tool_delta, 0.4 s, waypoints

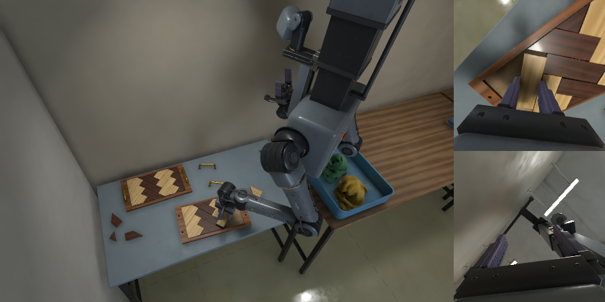R 288 748 1121, -21 -98 -1, -50 12 -86, 94. L 39 1263 692, 0 100 0, -89 0 46, 38. Camera 1305, 3 75 66, 100 -4 0

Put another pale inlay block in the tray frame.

R500500500 L500501505500500500495
